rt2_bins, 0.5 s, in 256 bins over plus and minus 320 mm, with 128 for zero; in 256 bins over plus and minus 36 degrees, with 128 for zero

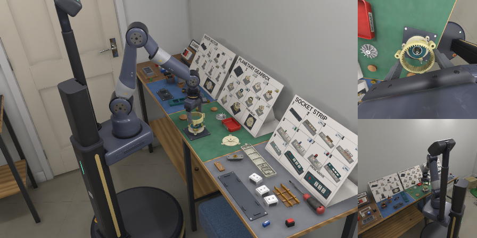R 349 -223 102, 0 1 -100, -98 -21 -1, 83. Base. Camera -615 -1371 1088, 50 67 -55, 76 -64 -8

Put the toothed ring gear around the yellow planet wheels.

0 128 128 124 128 128 128 86 128 128 128
